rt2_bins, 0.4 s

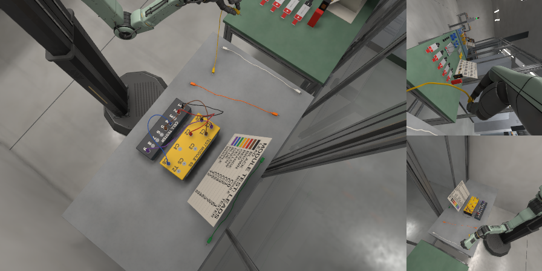R 697 9 327, 60 -33 -73, 71 64 29, 1, tips 20 41 148, 22 67 150, 8 54 76, -14 52 67. Base. Camera 455 -776 1289, 3 22 -98, 99 -11 0

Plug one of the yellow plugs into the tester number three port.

0 80 72 113 154 133 111 255 128 132 126 129 125 126 128 128 128 128 128 128 128 128 128
